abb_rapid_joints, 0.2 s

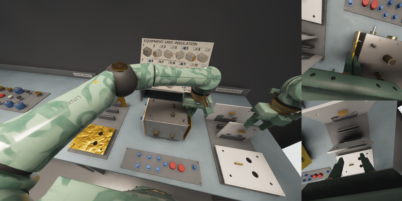R joints 75 70 -71 105 121 -113 -109, 433 -393 183, 0 -1 -100, 0 -100 1, 50. L joints 95 -14 -100 58 127 -98 102, 461 -124 167, -1 0 -100, 0 100 0, 3. Torso joints 392. Base. Camera 128 14 574, 69 12 -71, 18 -98 0
T_ROB_R: MoveAbsJ [75.3,70.4,-70.8,105.4,120.6,-113.3,-109.1], vmax, fine, tool0;
T_ROB_R: g_MoveTo 49.9;
T_ROB_L: MoveAbsJ [95.3,-14.2,-100.0,57.9,126.5,-98.4,101.6], vmax, fine, tool0;
T_ROB_L: g_MoveTo 2.9;
Set_torso [391.6];
Set_base [0.0,0.0,0.0];

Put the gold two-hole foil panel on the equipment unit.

T_ROB_R: MoveAbsJ [74.2,70.1,-70.8,105.2,119.3,-112.0,-109.7], vmax, fine, tool0;
T_ROB_L: MoveAbsJ [95.3,-14.2,-100.1,58.0,126.5,-98.4,101.7], vmax, fine, tool0;
T_ROB_L: g_MoveTo 17.9;
